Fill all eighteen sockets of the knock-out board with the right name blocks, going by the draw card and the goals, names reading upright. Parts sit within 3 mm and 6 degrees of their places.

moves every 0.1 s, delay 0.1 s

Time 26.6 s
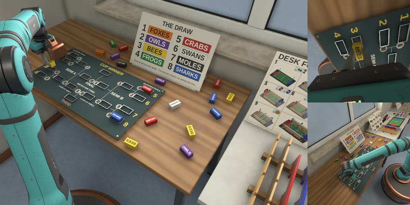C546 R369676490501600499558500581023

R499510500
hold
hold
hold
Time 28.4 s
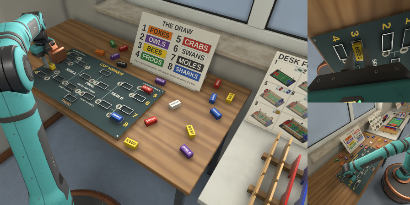C546 R368681491501600500558500582023

hold
R500505498
R501502498500500500500
hold
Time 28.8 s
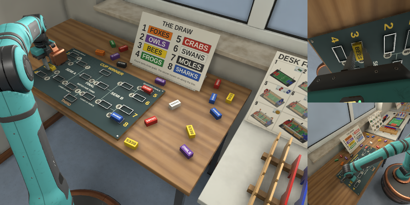C546 R368683491500600500558500582023

hold
R501500498500500500519
hold
hold
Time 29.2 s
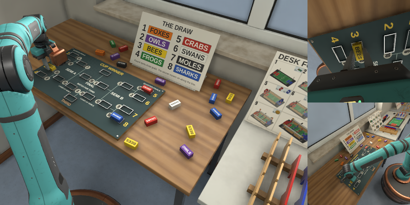C546 R368683491500600500558500582035

hold
R499496499
R499487499
R502478501
R514475509500498500500
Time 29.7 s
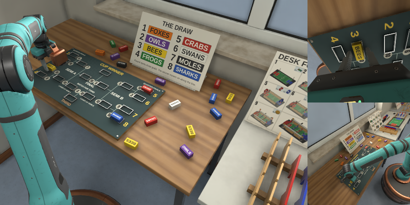C546 R368683491500600500558500582042

R529477519500496500500
R542483529500494500500
R551487534500493500500
R554490537500493500500
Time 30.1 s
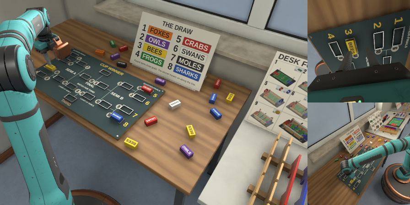C546 R375676495500600500555500583042

R556493538500493500500
R557495539500492499500
R557496539501492499500
R557498539501492499500
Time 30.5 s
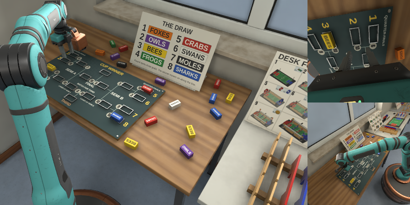C546 R391674507500600499548501587042

R558499538501492500500
R558501539500492500500
R556503538500493500500
R551506534500493499500
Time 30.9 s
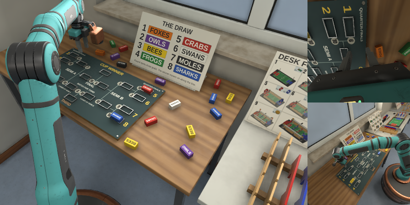C546 R409674520500600500540500591042

R543508529501494499500
R529511519
R516512510
R506510503
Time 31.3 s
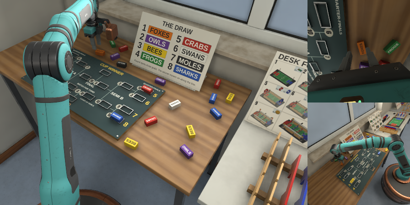C546 R423676530500600500534500594042

R502506500
hold
hold
hold
